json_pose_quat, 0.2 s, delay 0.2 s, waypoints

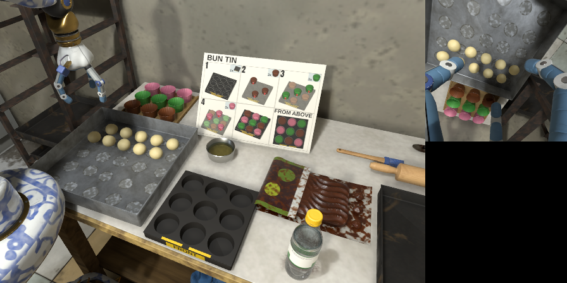R 432 18 271, 0 0 -100, 3 100 0, 92, tips 0 -58 147, 45 26 147, -45 26 147. Base. Camera -77 -647 706, 68 35 -64, 44 -90 -3
{"arm": {"position": [0.432, 0.018, 0.271], "rotation": [0.001, 0.014, 1.000, 0.002], "gripper": 0.092, "thumb": [0.000, -0.058, 0.147], "index": [0.045, 0.026, 0.147], "middle": [-0.045, 0.026, 0.147]}, "base": [0.000, 0.000, 0.000]}

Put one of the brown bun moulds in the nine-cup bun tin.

{"arm": {"position": [0.526, 0.008, 0.241], "rotation": [0.017, 0.092, 0.995, 0.020], "gripper": 0.061, "thumb": [0.000, -0.045, 0.147], "index": [0.028, 0.016, 0.147], "middle": [-0.029, 0.017, 0.147]}}
